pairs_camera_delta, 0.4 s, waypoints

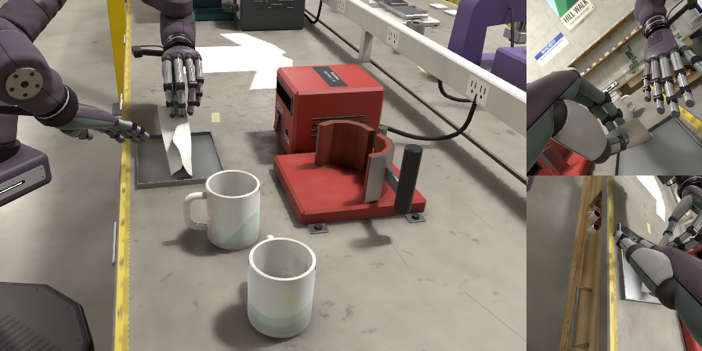R -280 8 863, 15 89 44, 25 -46 85, 32, tips 61 118 83, 27 159 109, 4 171 116, -18 162 111, -41 136 96. L -168 -124 983, 9 98 -18, -14 19 97, 0, tips 16 -32 140, 22 -46 141, 4 -46 141, -12 -42 136, -27 -45 121. Camera 1366, 3 -86 -50

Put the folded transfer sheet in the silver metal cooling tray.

R: position x=+0 y=+0 z=+0 grip=+1 index index_x=+0 index_y=+1 index_z=+0 middle middle_x=+0 middle_y=+0 middle_z=+0 ring ring_x=+0 ring_y=+0 ring_z=+0 little little_x=+0 little_y=+0 little_z=+0 | L: position x=-6 y=+13 z=+31 rotation rx=-1.5 ry=+0.1 rz=-0.4 grip=+1 thumb thumb_x=+1 thumb_y=-11 thumb_z=-3 index index_x=-1 index_y=+7 index_z=-3 middle middle_x=+0 middle_y=+4 middle_z=-2 ring ring_x=+0 ring_y=+0 ring_z=+0 little little_x=+0 little_y=-1 little_z=+0
